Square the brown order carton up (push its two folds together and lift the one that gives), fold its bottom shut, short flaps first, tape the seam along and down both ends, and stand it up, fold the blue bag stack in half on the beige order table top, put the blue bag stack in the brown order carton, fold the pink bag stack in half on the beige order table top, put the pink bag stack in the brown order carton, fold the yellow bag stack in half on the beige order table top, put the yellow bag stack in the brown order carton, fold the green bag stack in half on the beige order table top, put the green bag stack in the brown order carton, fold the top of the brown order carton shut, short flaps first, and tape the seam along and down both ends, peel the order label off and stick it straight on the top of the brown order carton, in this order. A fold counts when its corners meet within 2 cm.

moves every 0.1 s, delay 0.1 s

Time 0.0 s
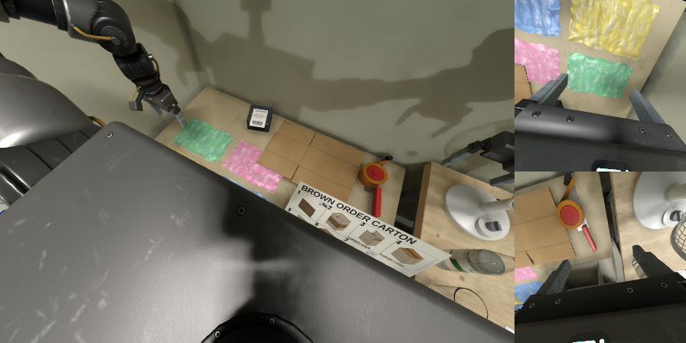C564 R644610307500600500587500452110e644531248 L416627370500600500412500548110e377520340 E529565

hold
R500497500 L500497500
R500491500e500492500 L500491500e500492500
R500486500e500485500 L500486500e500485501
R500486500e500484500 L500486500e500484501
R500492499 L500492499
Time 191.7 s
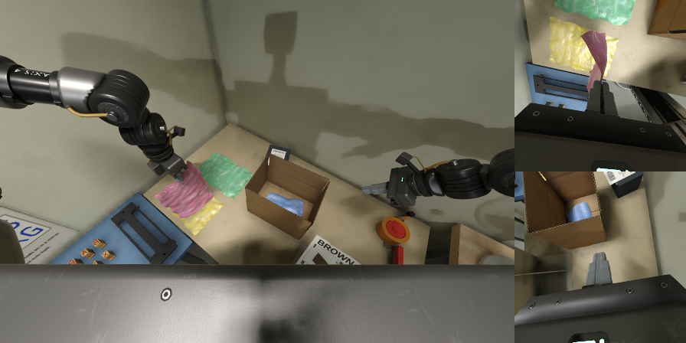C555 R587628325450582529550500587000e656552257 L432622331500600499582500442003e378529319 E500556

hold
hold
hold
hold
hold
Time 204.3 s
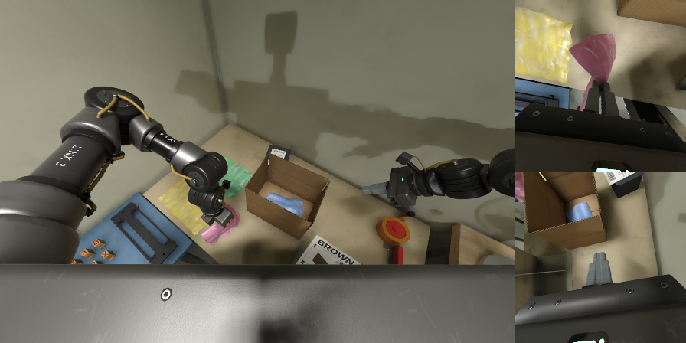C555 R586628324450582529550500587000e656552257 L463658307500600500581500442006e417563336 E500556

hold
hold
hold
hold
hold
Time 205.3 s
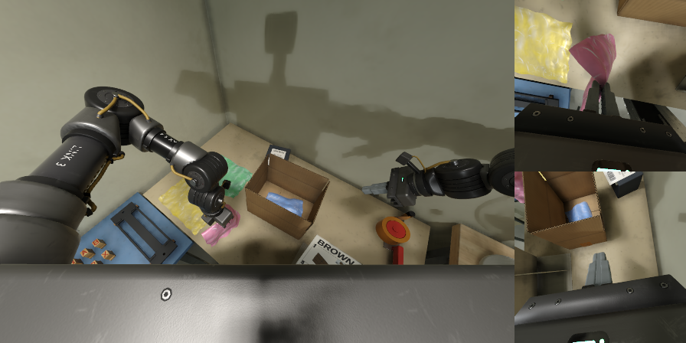C555 R586628325450582529550500587000e656552257 L464658307500600500581500442006e417563336 E500556

hold
hold
hold
hold
hold
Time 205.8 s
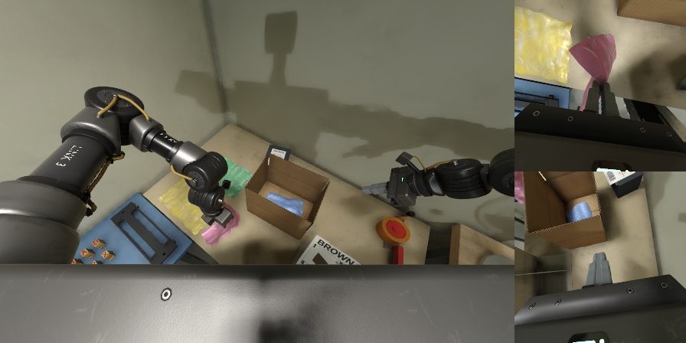C555 R587628325450582529550500587000e656552257 L464658307500600500581500442006e417563336 E500556

hold
hold
L508514494
L517529487
L525535481
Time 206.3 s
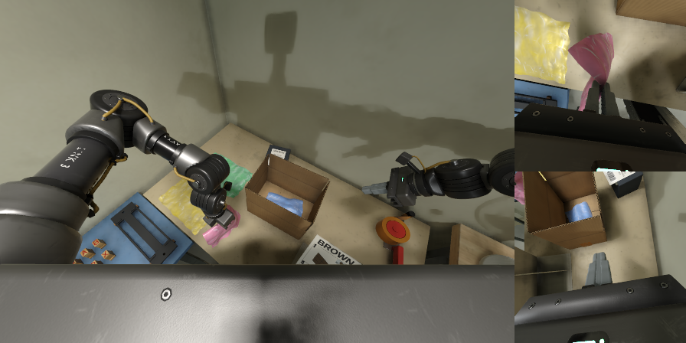C555 R587628325450582529550500587000e657552257 L467663305500600500581500442006e421568336 E500556

L528531480
L529527479
L529525478
L530525478e537525489
L528525479
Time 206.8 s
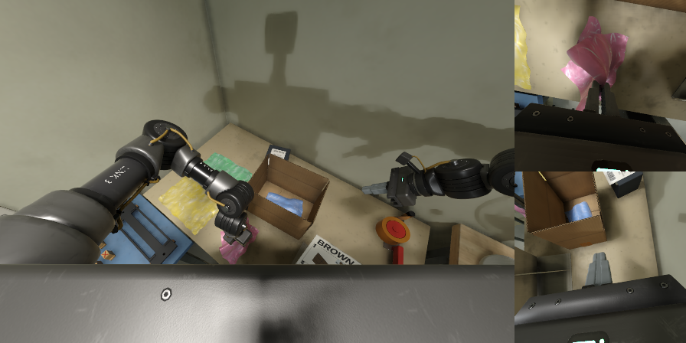C555 R587628325450582529550500587000e656552257 L481678294500600500581500442006e440584331 E500556

L526524482
L522522484
L519521486
L517520487
L511513492
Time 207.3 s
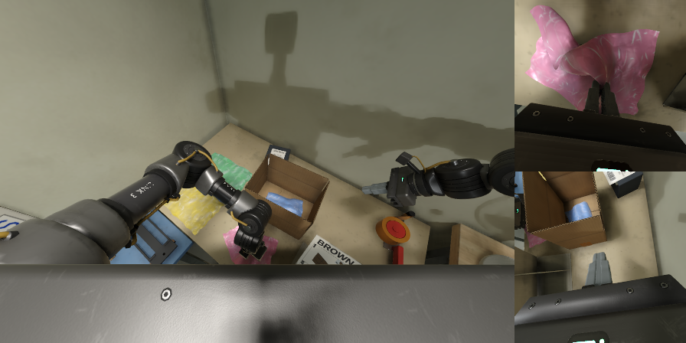C555 R586628325450582529550500587000e656552257 L493690286500600500581500442006e452595324 E500556

hold
hold
hold
hold
hold
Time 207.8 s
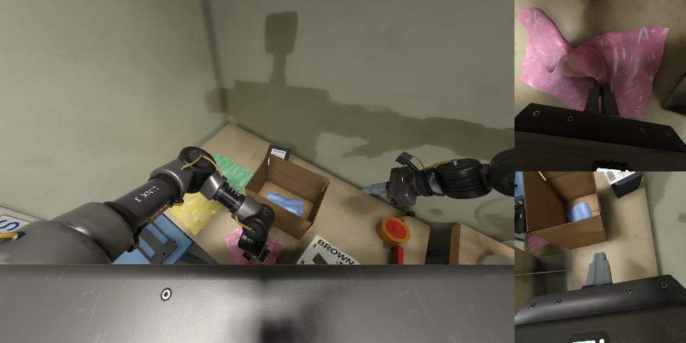C555 R587628324450582529550500587000e656552257 L494691286500600500581500442006e453596323 E500556

L493485504
L487471509
L483463513
L483464513499500500500
L483463512e486467516
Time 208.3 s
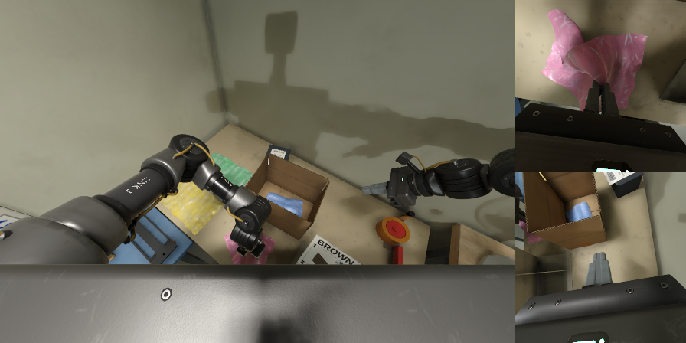C555 R587628324450582529550500587000e656552257 L488678290500600500581500442006e447586329 E500556

L483464512e490459517
L484464512e494453516
L483464512e490456513
L483464512e485460510
L483467512
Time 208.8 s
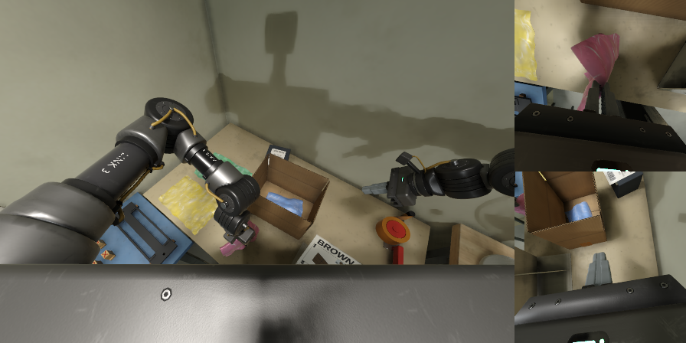C555 R586628325450582529550500587000e656552257 L479659296500600500581500442006e441565336 E500556

L489479508
hold
L500499500
hold
hold
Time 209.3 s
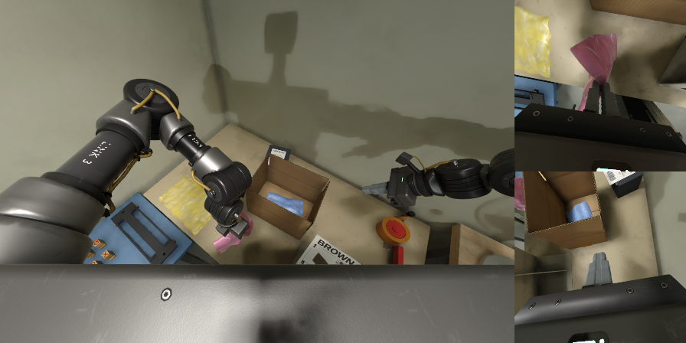C555 R586628324450582529550500587000e656552257 L477654298500600500581500442006e438559338 E500556

hold
hold
hold
hold
hold
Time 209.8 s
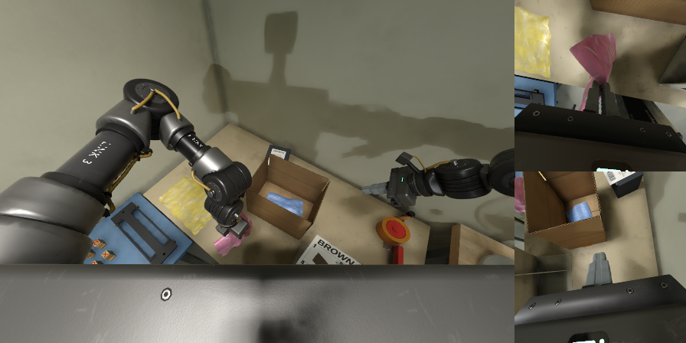C555 R587628325450582529550500587000e656552257 L477654298500600500581500442006e438559338 E500556

hold
hold
hold
hold
hold
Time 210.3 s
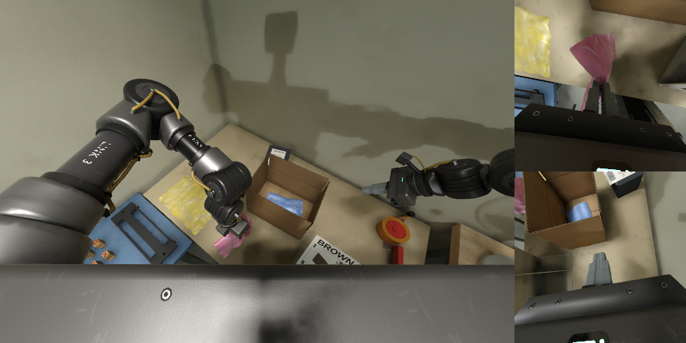C555 R587628325450582529550500587000e656552257 L477654298500600500581500442006e438559338 E500556

hold
hold
hold
hold
hold
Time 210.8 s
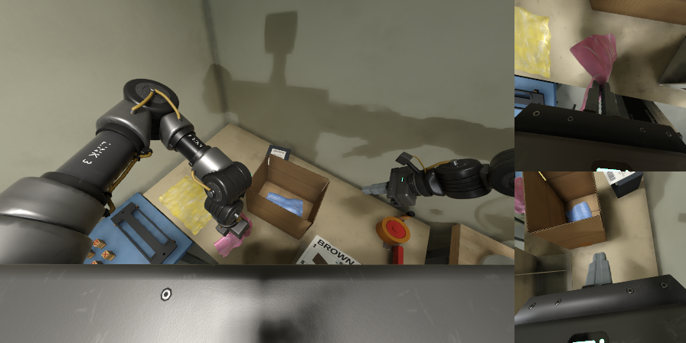C555 R586628325450582529550500587000e656552257 L477654298500600500581500442006e438559338 E500556

hold
hold
hold
hold
hold
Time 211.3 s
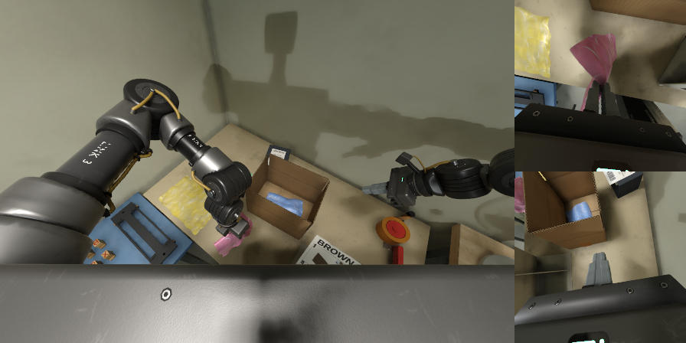C555 R586628325450582529550500587000e656552257 L477654298500600500581500442006e438559338 E500556

hold
hold
hold
hold
L501514499
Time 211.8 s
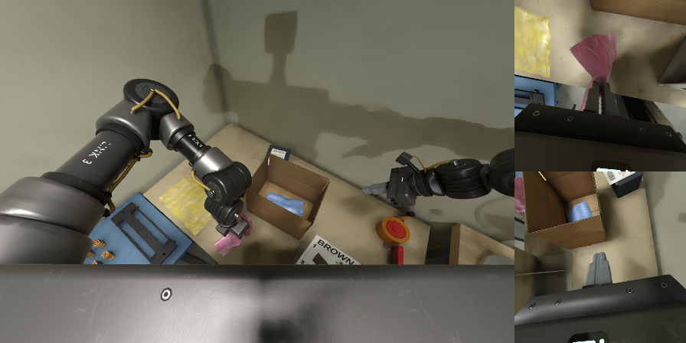C555 R586628325450582529550500587000e656552257 L477654298500600500581500442006e438559338 E500556

L502528498
L502535497
L502534498
L502533498
L502531498
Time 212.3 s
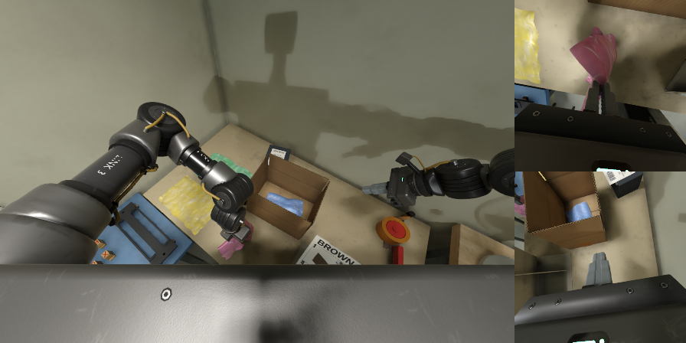C555 R587628324450582529550500587000e656552257 L478670297500600499581500442006e437574334 E500556

L502530498501500500500
L502528498
L502527498
L502527498e501517493
L502528498e500519492
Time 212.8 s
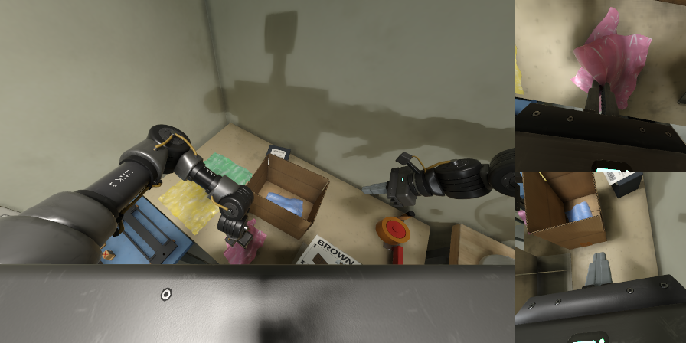C555 R586628325450582529550500587000e656552257 L479685296499600500581500442006e437586330 E500556

L502525499500500500540e496522490
L501516499500500500540e494517492
L500506500500500500540
L500501500500500499540
L500501499500499500540
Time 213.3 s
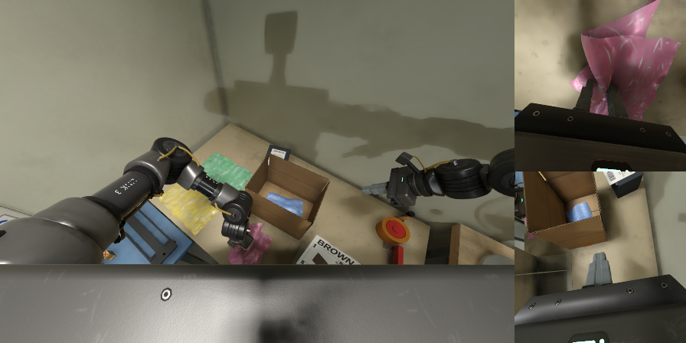C555 R587628325450582529550500587000e656552257 L480692296500600500581500441039e436592328 E500556

L500501500500499500531
hold
hold
L500498499
L500483499
